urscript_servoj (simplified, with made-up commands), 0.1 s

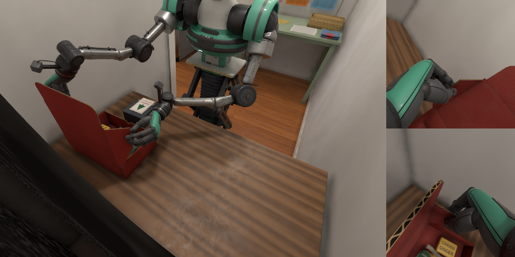R joints 61 8 -13 54 -15 -95 85, 679 -300 226, 23 13 -96, 17 -98 -10, 0, tips 15 36 124, 22 48 125, 5 50 124, -12 51 121, -28 49 109. L joints 35 9 -52 81 -52 -61 168, 644 16 217, 90 -43 -10, -43 -90 -1, 0, tips 14 -40 124, 18 -52 125, 4 -52 124, -13 -52 121, -27 -50 109. Torso joints 330. Base. Camera 912 417 694, -62 -36 -70, -53 85 4
right: servoj([1.0731, 0.1312, -0.2235, 0.9485, -0.2611, -1.6573, 1.4833])
right: rq_move(255)
right: set_thumb([0.015, 0.036, 0.124])
right: set_index([0.022, 0.048, 0.125])
right: set_middle([0.005, 0.050, 0.124])
right: set_ring([-0.012, 0.051, 0.121])
right: set_little([-0.028, 0.049, 0.109])
left: servoj([0.6058, 0.1538, -0.9088, 1.4182, -0.9140, -1.0638, 2.9274])
left: rq_move(255)
left: set_thumb([0.014, -0.040, 0.124])
left: set_index([0.018, -0.052, 0.125])
left: set_middle([0.004, -0.052, 0.124])
left: set_ring([-0.013, -0.052, 0.121])
left: set_little([-0.027, -0.050, 0.109])
set_torso([0.330])
set_base([0.000, 0.000, 0.0000])

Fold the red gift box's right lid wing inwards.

right: servoj([1.0458, 0.1812, -0.2401, 0.9981, -0.1790, -1.6026, 1.3364])
right: set_thumb([0.021, 0.068, 0.109])
right: set_index([0.018, 0.030, 0.116])
right: set_middle([0.005, 0.047, 0.122])
right: set_ring([-0.012, 0.046, 0.119])
left: servoj([0.6044, 0.1523, -0.9091, 1.4123, -0.9121, -1.0627, 2.9306])
left: set_thumb([0.012, -0.069, 0.110])
left: set_index([0.020, -0.035, 0.117])
left: set_middle([0.005, -0.044, 0.119])
left: set_ring([-0.012, -0.046, 0.118])
left: set_little([-0.027, -0.051, 0.109])
set_torso([0.331])
